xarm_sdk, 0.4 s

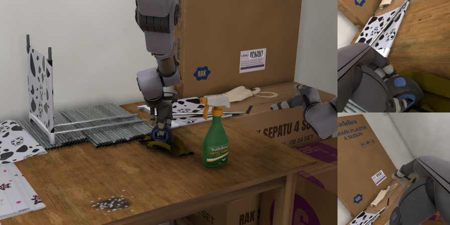R 504 -83 213, 61 75 -26, 79 -55 25, 96, tips 15 -12 123, 26 105 124, 5 107 125, -16 106 122, -39 99 105. L 564 306 51, 0 0 -100, -100 6 0, 27, tips 15 -23 124, 22 -65 125, 5 -64 125, -12 -63 121, -31 -61 110. Base. Camera -923 -65 655, 92 22 -33, 24 -97 1
right.set_servo_cartesian([504.5, -83.0, 213.1, 135.7, -69.0, 97.4])
right.set_gripper_position(850)
right.move_thumb(15.2, -12.5, 122.9)
right.move_index(25.9, 105.4, 124.4)
right.move_middle(5.0, 106.7, 125.4)
right.move_ring(-16.1, 106.0, 121.8)
right.move_little(-39.0, 99.0, 104.8)
left.set_servo_cartesian([564.3, 306.3, 51.3, -180.0, 0.1, -93.6])
left.set_gripper_position(237)
left.move_thumb(15.4, -22.5, 124.2)
left.move_index(22.0, -64.6, 125.2)
left.move_middle(5.0, -64.1, 125.0)
left.move_ring(-12.2, -63.0, 120.8)
left.move_little(-31.1, -61.4, 109.7)
base.move(0.0, 0.0, 0.0)

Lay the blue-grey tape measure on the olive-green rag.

right.set_servo_cartesian([504.0, -83.1, 212.9, 135.8, -69.0, 97.3])
right.set_gripper_position(848)
right.move_thumb(15.4, -12.5, 123.1)
right.move_index(25.7, 106.1, 124.2)
right.move_middle(5.0, 107.3, 124.7)
right.move_ring(-16.5, 106.0, 121.8)
right.move_little(-39.7, 102.2, 102.8)
left.set_servo_cartesian([563.1, 307.2, 50.9, -180.1, 0.1, -93.6])
left.set_gripper_position(267)
left.move_thumb(15.4, -20.6, 123.4)
left.move_index(22.1, -66.7, 125.2)
left.move_middle(5.0, -66.1, 125.0)
left.move_ring(-12.3, -65.9, 120.9)
left.move_little(-31.1, -63.4, 109.7)
